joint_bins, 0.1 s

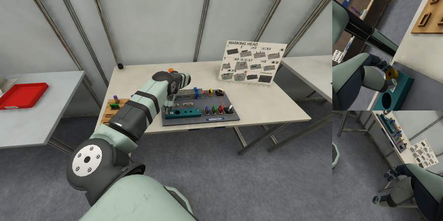R joints 149 36 -66 97 -69 -42 -80, 322 -485 182, 0 0 -100, 57 82 0, 51, tips 12 8 104, 20 71 105, 5 71 105, -8 34 56. L joints 99 13 5 45 70 -93 125, 469 340 72, -1 -1 -100, 91 42 -2, 22, tips 14 -24 104, 19 -59 106, 5 -58 105, -8 -36 47. Torso joints 777. Base. Head 40 52. Camera 113 47 653, 47 40 -78, 64 -76 0

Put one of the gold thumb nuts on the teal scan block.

128 128 128 128 128 128 128 162 128 128 128 128 128 128 128 128 128 128 128 128 128 128 128 128 128 128 128 22 128 128 128 128 128 128 128 128 128 128 128 128 128 128 128 128 128 128
